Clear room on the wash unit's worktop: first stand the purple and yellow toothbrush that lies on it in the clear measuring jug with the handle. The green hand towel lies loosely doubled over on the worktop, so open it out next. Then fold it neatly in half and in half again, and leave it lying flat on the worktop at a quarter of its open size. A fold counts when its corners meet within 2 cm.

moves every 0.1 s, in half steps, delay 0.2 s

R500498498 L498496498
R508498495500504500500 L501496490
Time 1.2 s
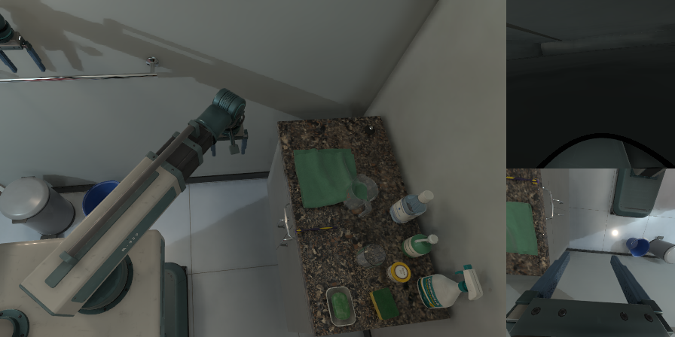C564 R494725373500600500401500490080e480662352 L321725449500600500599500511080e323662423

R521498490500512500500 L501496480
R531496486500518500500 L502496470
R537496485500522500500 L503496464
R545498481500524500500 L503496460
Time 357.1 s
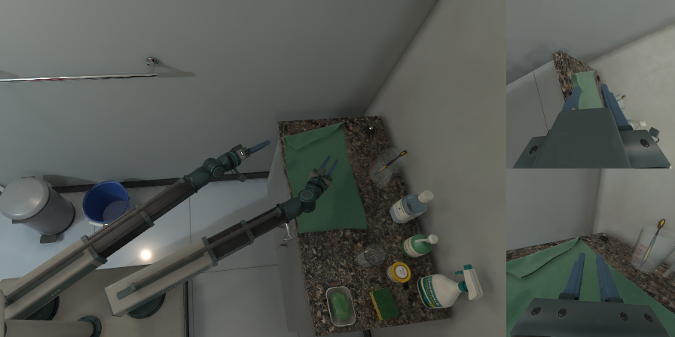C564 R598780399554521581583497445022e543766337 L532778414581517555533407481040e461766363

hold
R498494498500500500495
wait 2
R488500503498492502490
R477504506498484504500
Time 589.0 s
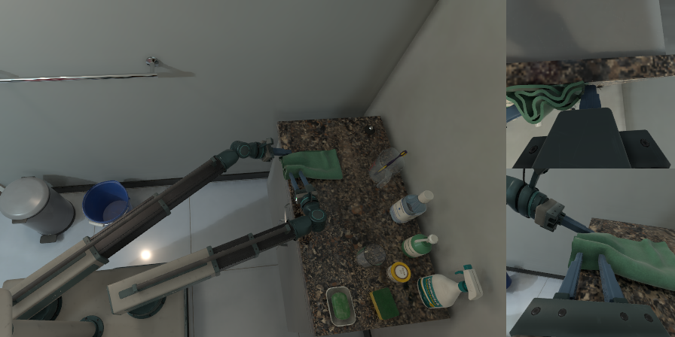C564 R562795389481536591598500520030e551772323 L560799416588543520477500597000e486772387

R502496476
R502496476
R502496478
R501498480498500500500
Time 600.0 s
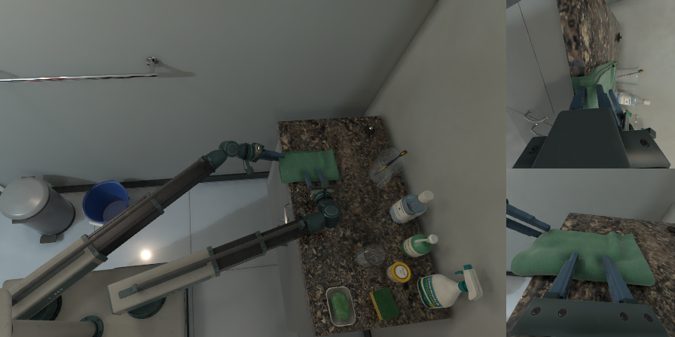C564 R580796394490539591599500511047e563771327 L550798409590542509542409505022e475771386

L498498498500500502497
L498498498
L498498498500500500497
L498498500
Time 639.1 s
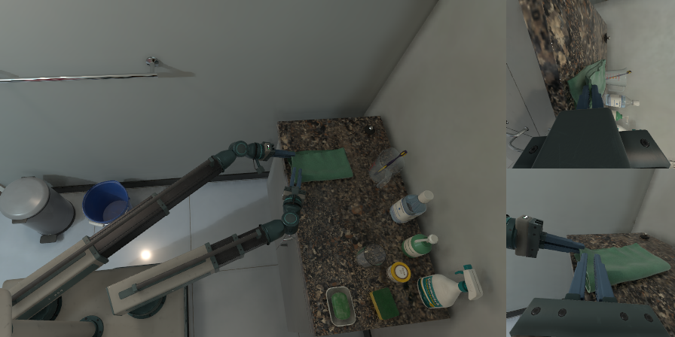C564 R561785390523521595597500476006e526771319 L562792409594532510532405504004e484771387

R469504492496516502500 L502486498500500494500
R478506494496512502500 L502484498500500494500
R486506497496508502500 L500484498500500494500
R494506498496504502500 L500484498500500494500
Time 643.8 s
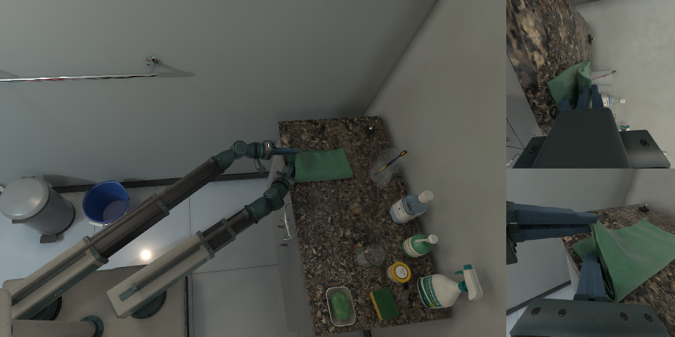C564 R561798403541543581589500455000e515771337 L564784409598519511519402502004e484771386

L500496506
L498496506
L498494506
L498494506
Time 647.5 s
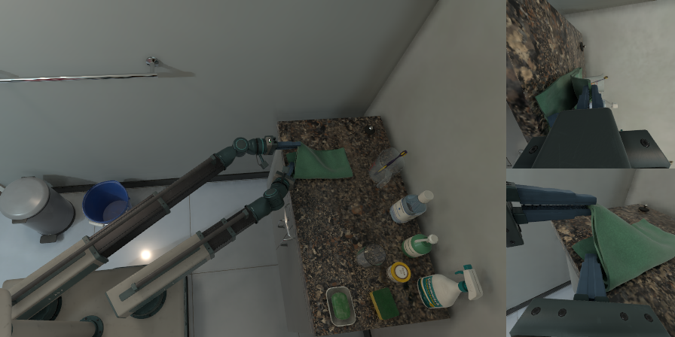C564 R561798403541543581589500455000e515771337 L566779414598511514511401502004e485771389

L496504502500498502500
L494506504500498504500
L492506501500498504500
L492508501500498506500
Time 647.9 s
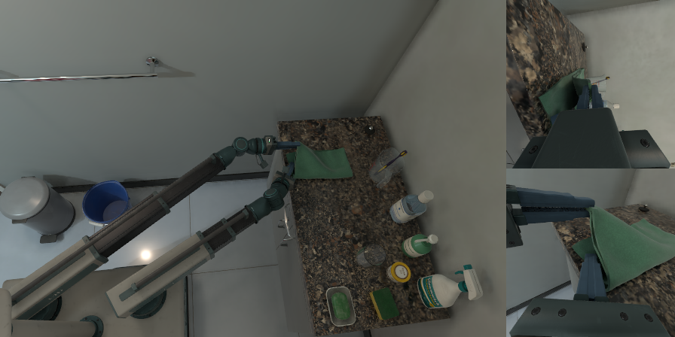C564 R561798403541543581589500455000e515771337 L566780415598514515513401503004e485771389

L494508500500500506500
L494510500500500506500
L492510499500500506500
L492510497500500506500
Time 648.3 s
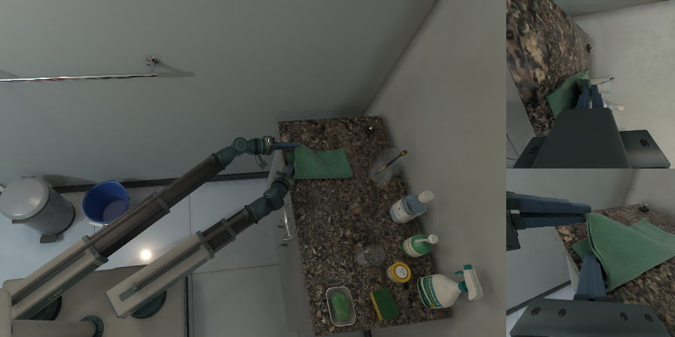C564 R561798403541543581589500455000e515771337 L564783415597518516518402503004e484771389

L492510497498500506500
L494510498500502506500
L494510498500502506500
L496510498500500506500
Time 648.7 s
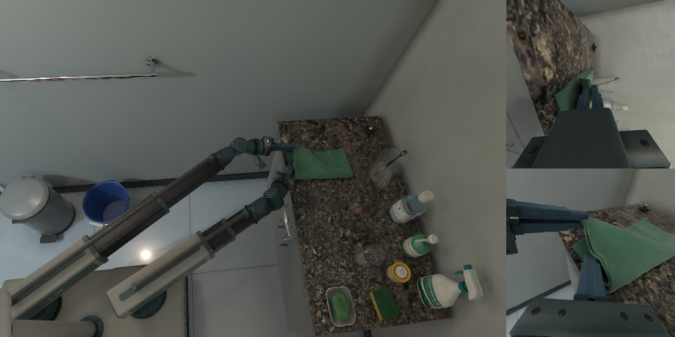C564 R561798403541543581589500455000e515771337 L563786415596523515522403504004e484771389

L496508498500500506500
L496506498500502506500
L496504500
L496502500
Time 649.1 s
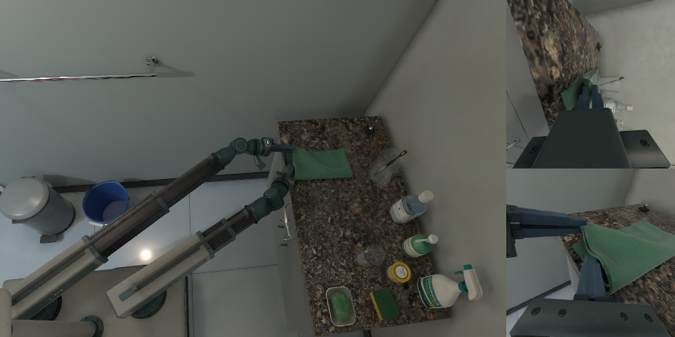C564 R561798403541543581589500455000e515771337 L562789415595527515527404504004e484771389

L496498498500500502500
L498498498
hold
hold
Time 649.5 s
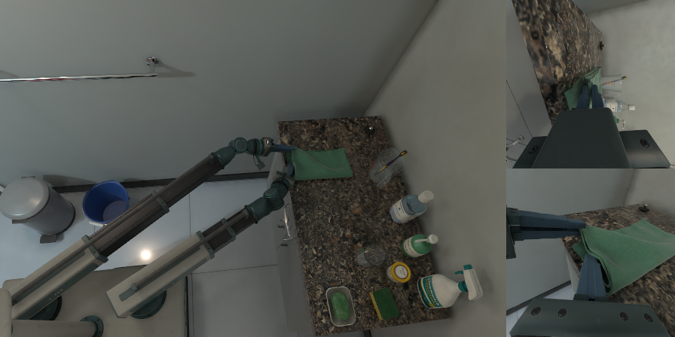C564 R561798403541543581589500455000e515771337 L562790415595529514528404504004e483771390

L498498498
L498502496500502502500
L498504496500502504500
L496506496500502506500
L496508496500502506500
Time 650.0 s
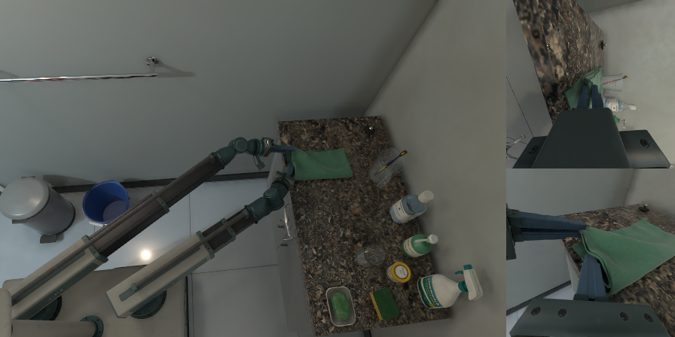C564 R561798403541543581589500455000e515771337 L562791415595530513530405504004e484771390

L498508496498502506500
L498508496500502506500
L498506496500502506500
L498504496500502504500
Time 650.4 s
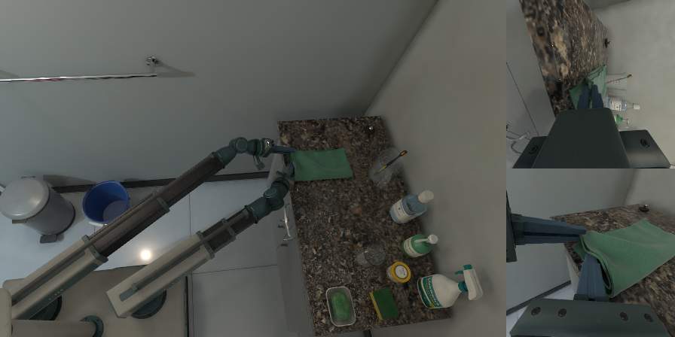C564 R561798403541543581589500455000e515771337 L562793414593534511533406504004e484771390

L498504498500502504500
hold
L498498498
hold
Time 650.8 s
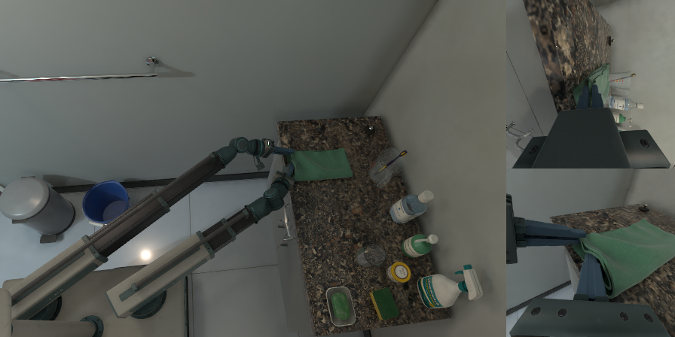C564 R561798403541543581589500455000e515771337 L562795414593536510536407504004e484771391

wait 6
R498494498
R498492498502500500500
R498490498504500498500
R496488498
R496488496504500498500
R496488496
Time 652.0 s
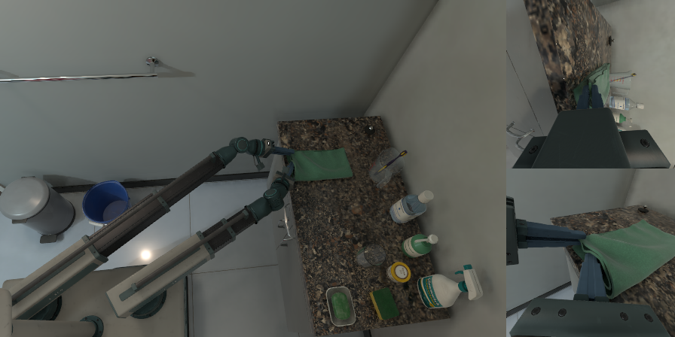C564 R561798403541541581589500455000e515771337 L562795414593536510536407504004e484771391

R492490495502500498500
R488492493502500498500
R485492491
R483492489502498500500
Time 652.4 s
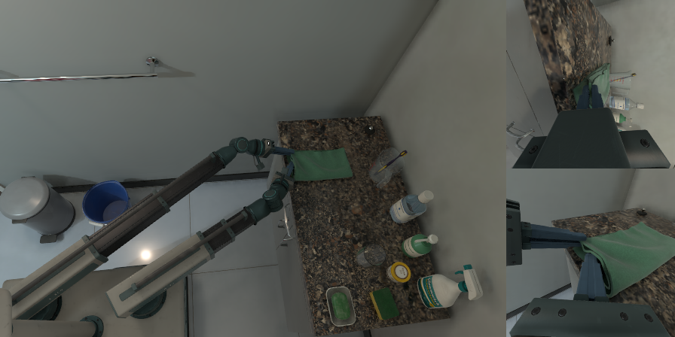C564 R560796402541539582589500455000e514771336 L562795414593536510536407504004e484771391

R481494489
R481494487500496500500
R483490485502496498500
R487486481504494498506
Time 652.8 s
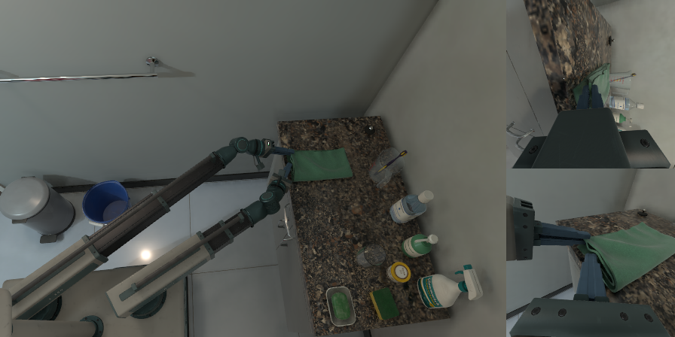C564 R557796400541538583590500456000e511771334 L562795414593536510536407504004e484771391

R492478475508490497500
R496468470512488495507
R499462466517486493500
R500460468517484493508
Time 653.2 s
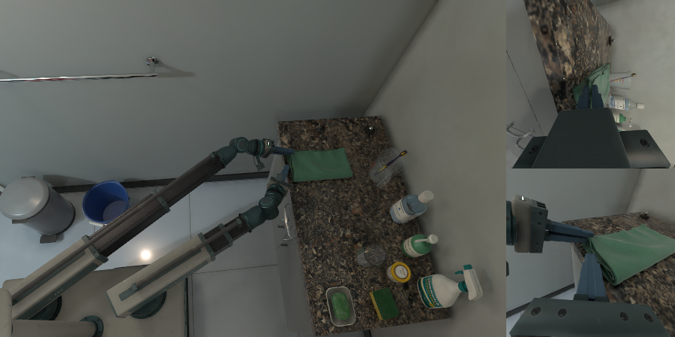C564 R555794396537535586592500461000e510771328 L562795414593536510536407504004e484771391

R502466474512484495500
R503476482510484497504
R509482489506484498500
R517486493504484498504
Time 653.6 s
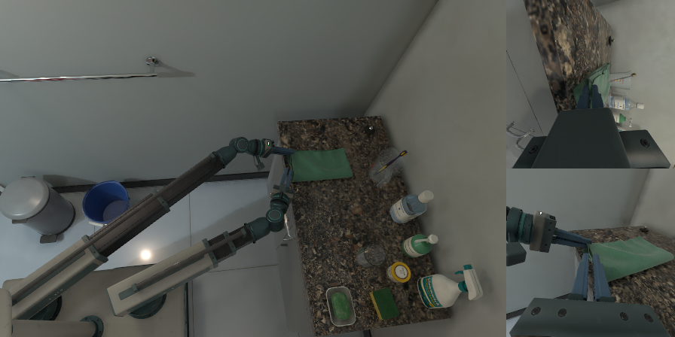C564 R555787390528524593596500471007e515771320 L562795414593536510536407504004e484771391

R522488496504484498500
R530490496502486500504
R536492497502486500500
R540492499502486500504
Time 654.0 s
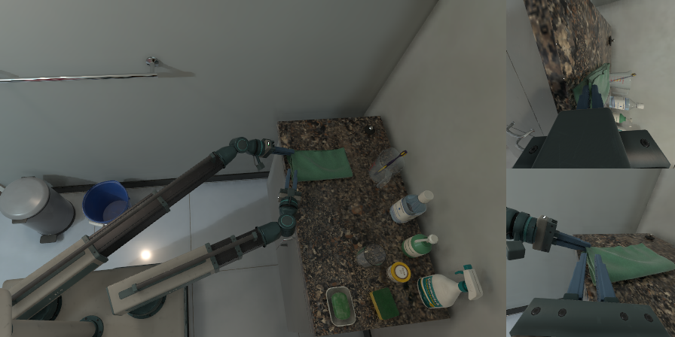C564 R558784388517520597599500483015e525771317 L562795414593536510536407504004e484771391

R544492501502488500500
R544492503502488500504
R544494501500488500500
R540496501500490500503
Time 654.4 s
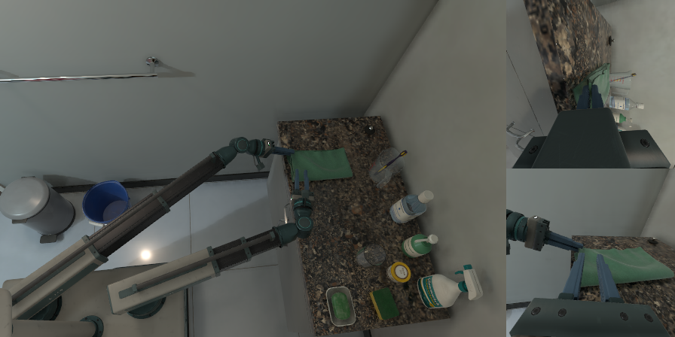C564 R567784388507519598600500493023e539771317 L562795414593536510536407504004e484771391

R536494503500490500500
R532494504500492498500
R518494501500496498500
R504494498500498500500
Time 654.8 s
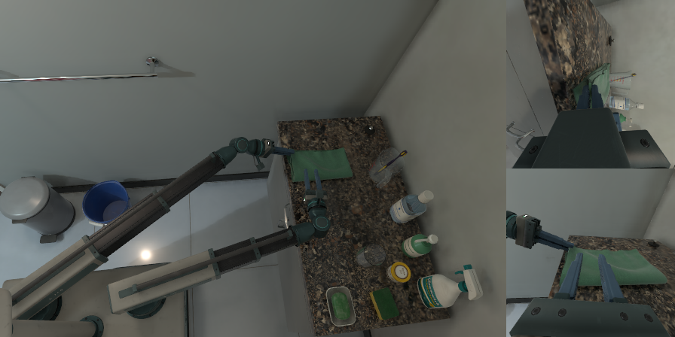C564 R577784389498519598600500502030e554771319 L562795414593536510536407504004e484771391

hold
hold
L496498498
L496498498500500502500
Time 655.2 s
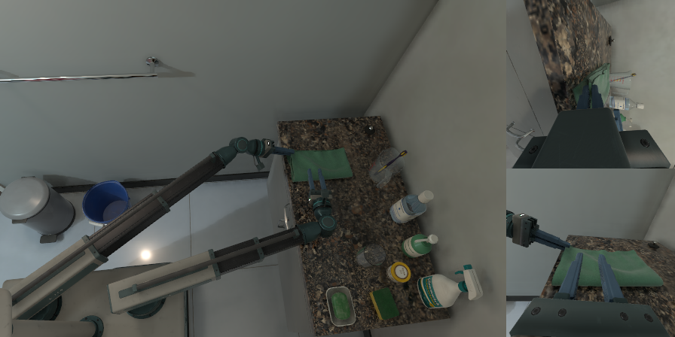C564 R579784389496519598600500504030e558771319 L562795414593536510536407504004e484771391

L494498500
L494498500
hold
L496498498
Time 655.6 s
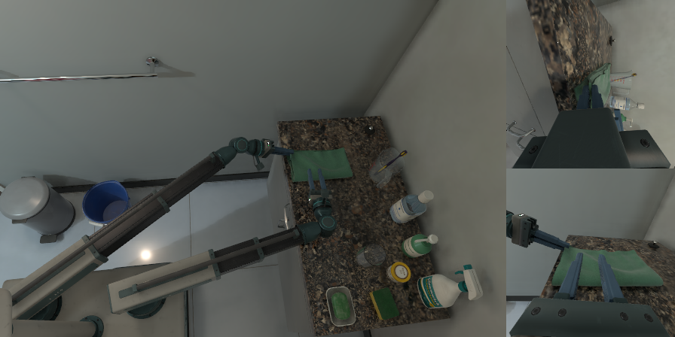C564 R579784389496519598600500504030e558771319 L561795414592537510537407504004e484771391

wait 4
L500494500
L500494500500500498514
L500492498500500498505
L500492498500500498510
L500492498
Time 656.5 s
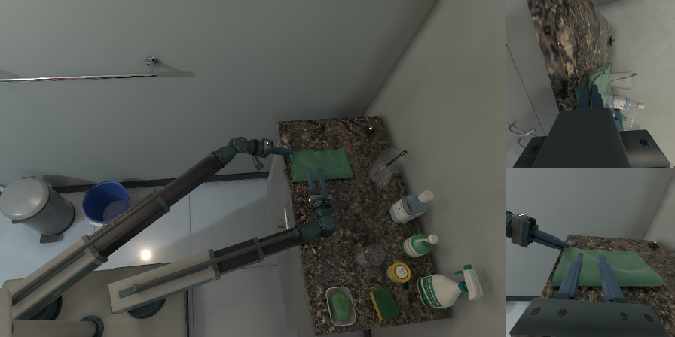C564 R579784389496519598600500504030e558771319 L561795414592537510537407504004e484771391

L500492498500500498512
hold
hold
L496494498
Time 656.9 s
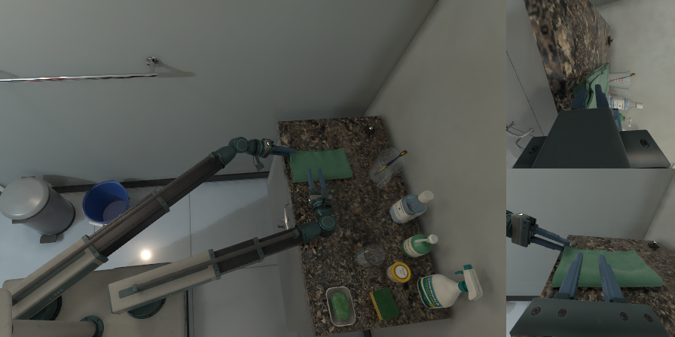C564 R579784389496519598600500504030e558771319 L561794413593535510535406504016e484771391

L494494498
L492494499
L490494499500500500503
L488494499
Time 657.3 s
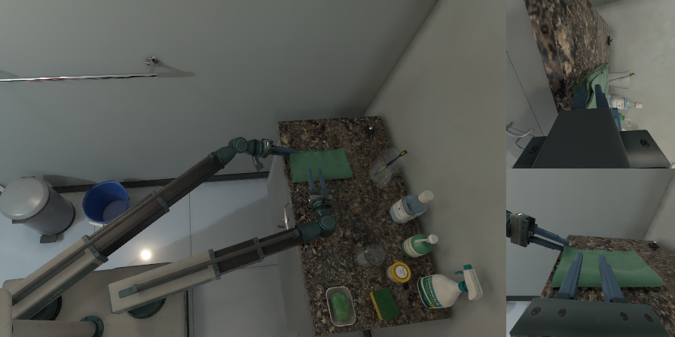C564 R579784389496519598600500504030e558771319 L561794413593535510535406504016e483771390

L486496499
L484496497
L484494497
L484494497
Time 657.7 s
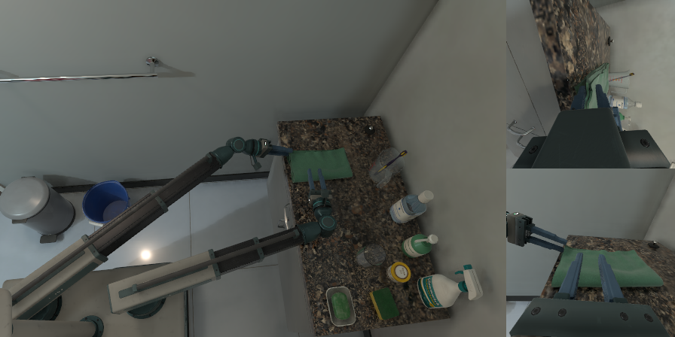C564 R579784389496519598600500504030e558771319 L558794413593535510535406504019e481771391

L486494497
L486494497
L488496499
hold
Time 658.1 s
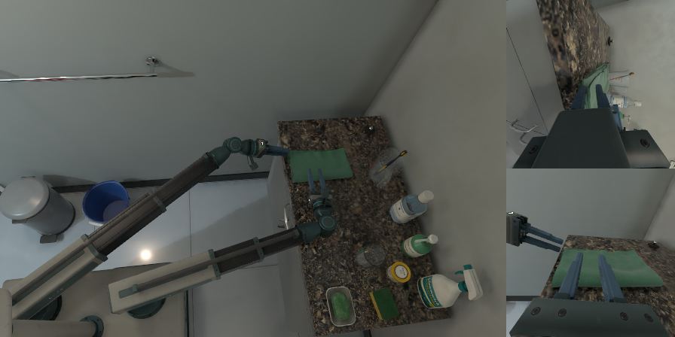C564 R579783389496519598600500504030e558771319 L555794413593535510535406504019e478771390

hold
L498494498
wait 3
R502496504500500500503 L494494498502500500504
R503496510500498500506 L492494497
R505496512500496500500 L490494499500500498500
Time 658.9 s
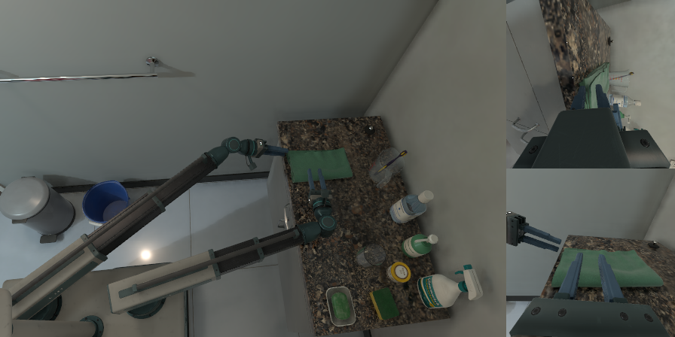C564 R579784389496519598600500504030e558771319 L554794413593535510535406504019e477771390

R505498514498496500510 L490494499
R505500514 L488494497
R505500514498498500503 L486494497
R505500516498496500500 L486494497
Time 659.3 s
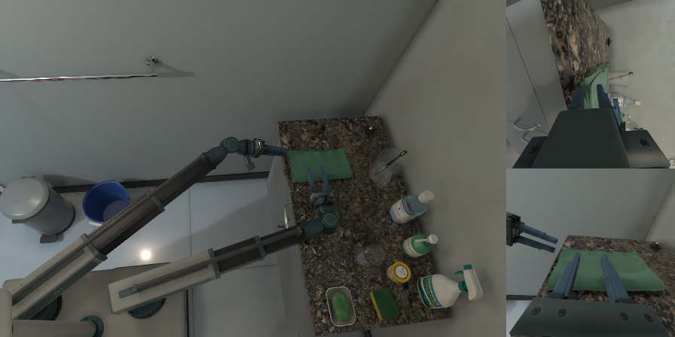C564 R581784392494519598600500506040e560771322 L553793413593534510534406504023e475771390

R505502516496496500503 L488494497
R505504514496496500500 L488494497
R505504512496496500500 L486494497500500498504
R505506512494498498500 L486492497
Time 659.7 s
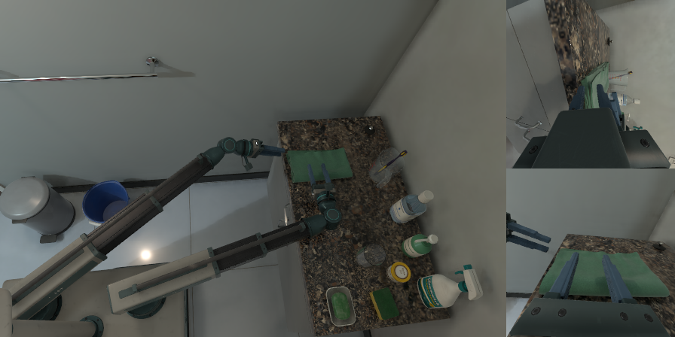C564 R582785396492521597600500509046e564771326 L550793413594534510534406504023e473771389

R503508512494498498500 L486494497
R501508510494500500500 L486494495
R501510508492500499505 L488494495
R500514506490500499500 L488494495
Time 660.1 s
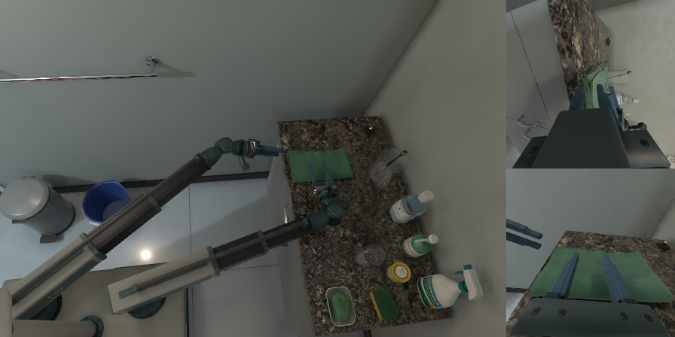C564 R584788399490525596599499511046e566771329 L547793412594533510533406504027e470771389

R500520506488500499500 L490494495
R500522506486500497500 L492494495
R502522504488500497497 L494494498500500500503
R500514502490500499500 L494494498
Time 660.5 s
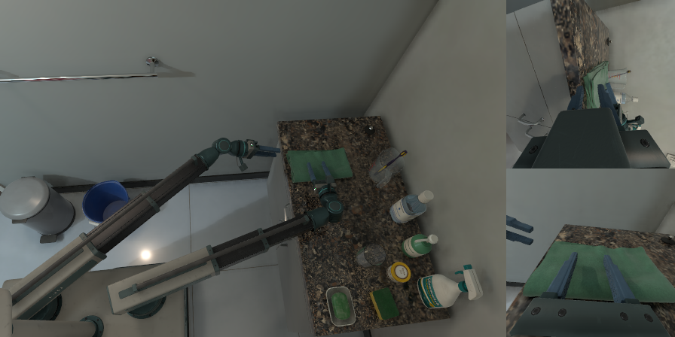C564 R584792401490532594599500511051e567771332 L545793412594533510533406504027e468771388

R498506500494500500496
R498500500 L496496496
L498496496500500500496
L498496496
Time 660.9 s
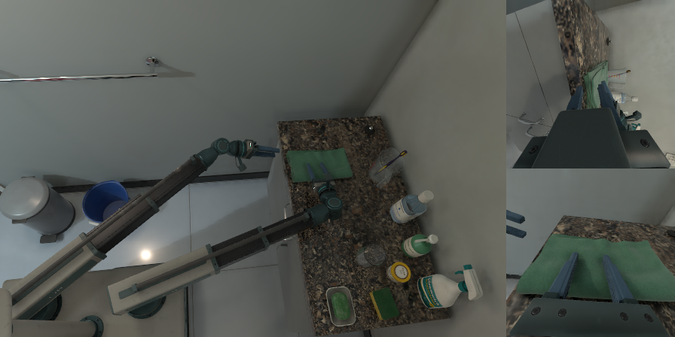C564 R584796402490539592599500511047e567771334 L544792411594533510533406504030e467771388

R496496498
R494496498 L498496496
R492496497500500500504 L496496496
R490496497 L496496496
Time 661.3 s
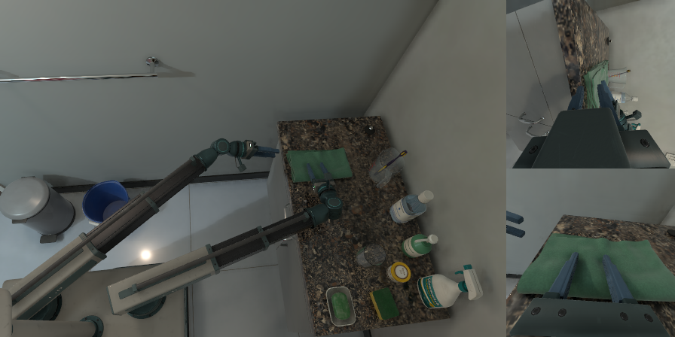C564 R584796402490539591599500511047e567771334 L544792411594533510533406504026e467771387

R488496499 L498498496
R486496499500500500496
R484496497 L498498496500500500500
R484496497
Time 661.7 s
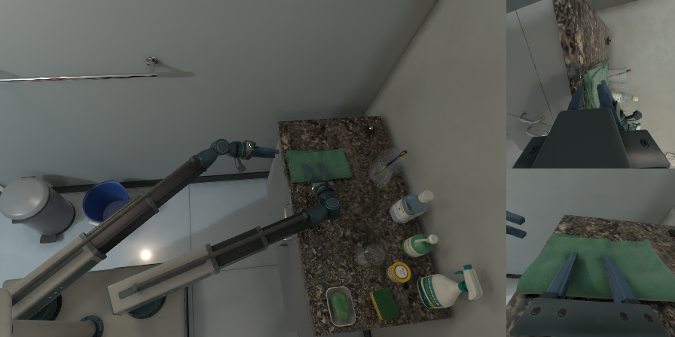C564 R583796401490539591599500511051e565771334 L544793410594533510533406504026e467771386

R484496497 L498496496
R482496497 L498498496500500500500
R480496497 L498498496
R480496499
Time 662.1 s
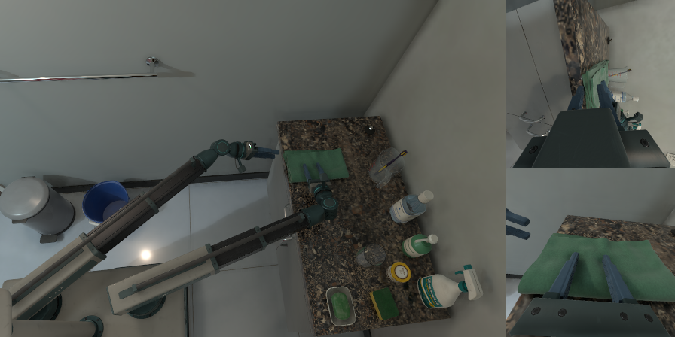C564 R580796401490539591599500510047e563771334 L544793410594533510533406504026e467771386

R482496499500500500504 L498498498500500500500
R482496497 L498498496
R482496495
R484496497 L498498498500500500500
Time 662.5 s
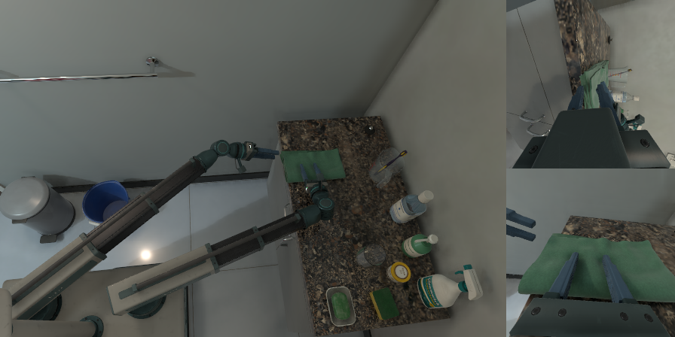C564 R576796401491539591599500510047e559771333 L544793409593534510534406504026e467771386

R488496497500498500496 L498498498
R492496497
hold
hold
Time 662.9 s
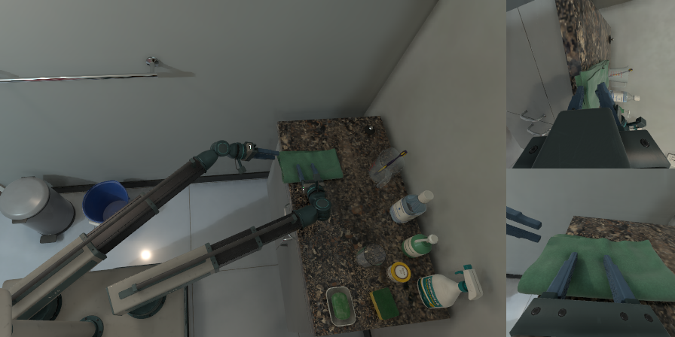C564 R573796400490539591599500511051e556771333 L544793409593534510534406504026e467771385

hold
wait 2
L502498498
R498496500500500500504 L506498498500500500500
L508498499500500502500
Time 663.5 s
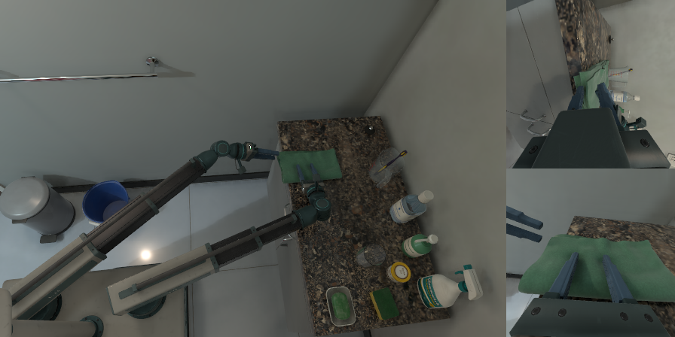C564 R573796400490539591599500511047e556771333 L544793409593535510534406504026e467771385

L508500501
L508500501
R498496498500500500496 L508500499
L510500499502500502500
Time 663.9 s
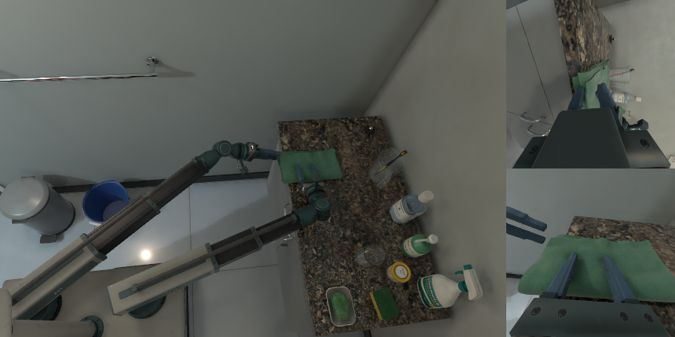C564 R573796400490539591599500511051e556771333 L546794409593536510535407504026e469771385

L510500499
L508500499500500502500
L506500498500500504500
L508500501
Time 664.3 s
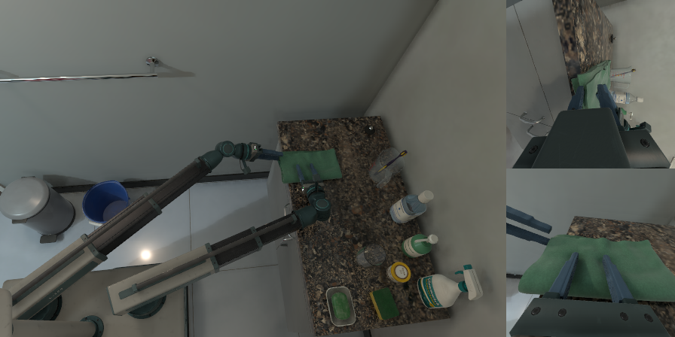C564 R573796400490539592599500511047e556772332 L548795409593537510536407504026e471772386

L508500499
L506500498500500502500
R498496500500500498504 L506498498
L506498500
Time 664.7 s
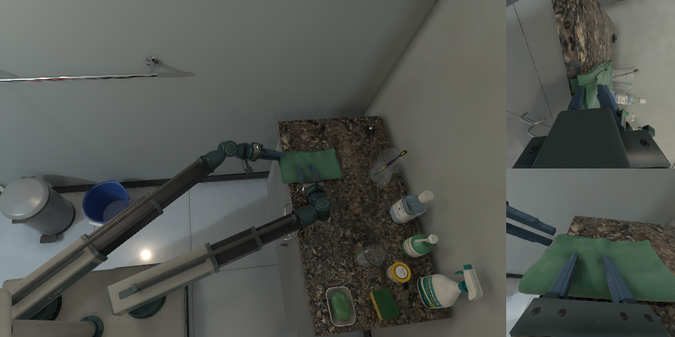C564 R573796400490539591599500511047e556771333 L550796409592539510538408504026e474771386

L506498500
L504498500
R498496498500500500497 L504496500
hold
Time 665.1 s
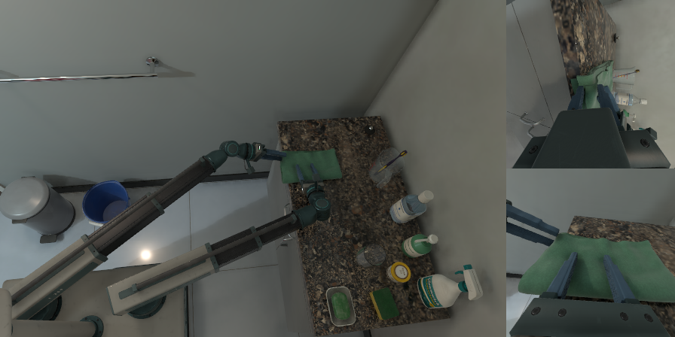C564 R573796400490539591599499511051e556771333 L552796409591539510539408504026e475771386

R500496498500500500496 L500496498
hold
hold
R498496500
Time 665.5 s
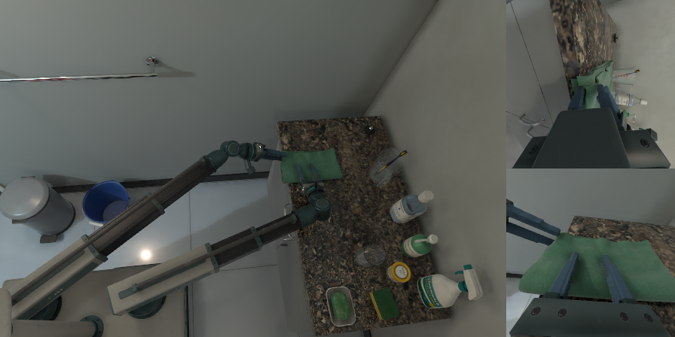C564 R573796400490539591599500511047e556771333 L552796409591539510539408504026e476771386

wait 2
R498496498500500500504 L498498500500500500500
L496498500500500500504
L496500500500500502500
L494500498
R500498500500500500496 L494500498
L492500497500500502503
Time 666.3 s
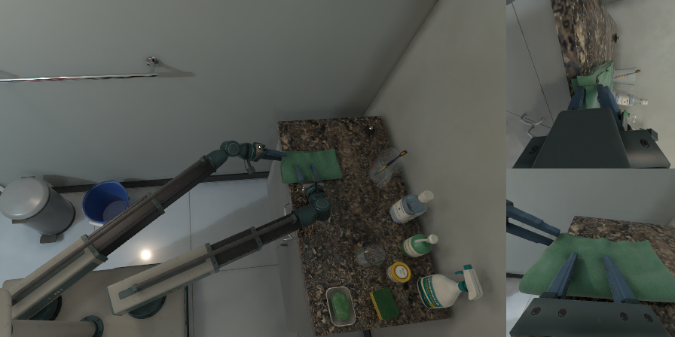C564 R573796400490539591599500511051e556771332 L552797409591540510540408504026e476771386

R498496500 L492500497
R496496498 L492498497
R494496498 L490498497
L490498497500500500500
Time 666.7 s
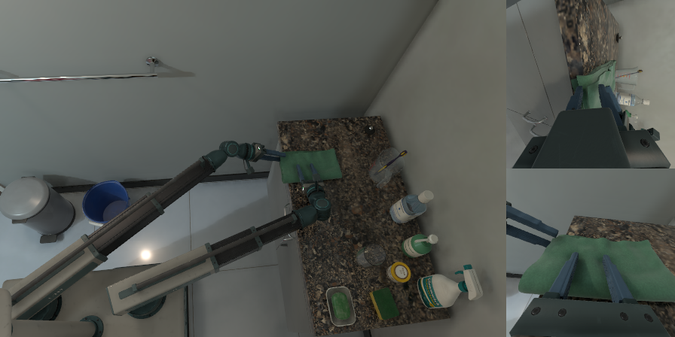C564 R573796400490539591599500511047e556771333 L551798409590541510541409504029e475771386

R494496500 L492498497
R494496498 L492498497500500500500
R496496498500500500504
hold
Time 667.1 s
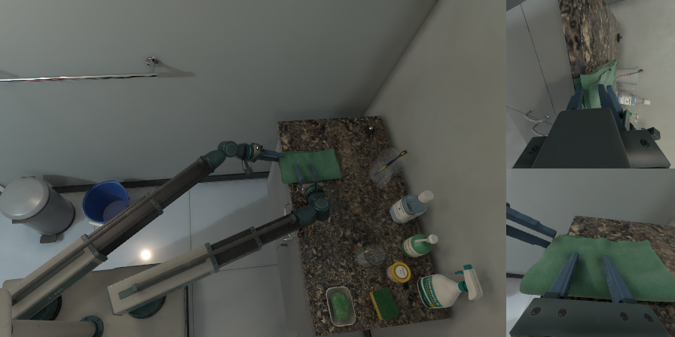C564 R572796400490539591599500511047e555771332 L549798409590542510542409505029e474771386

hold
hold
hold
R498496500500500500497
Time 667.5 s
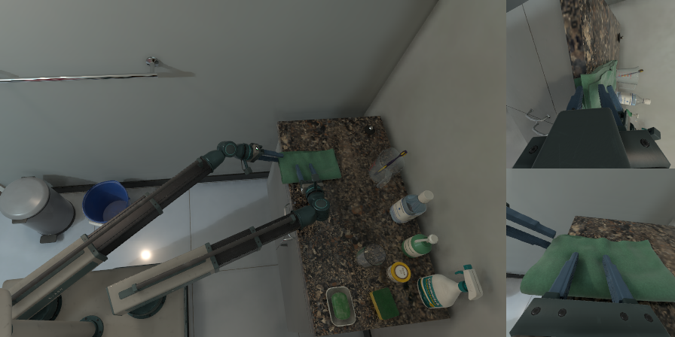C564 R572796400490539591599500511050e555771332 L549798409590542510542409505029e473771386

hold
R498496498500500500496
hold
hold
hold
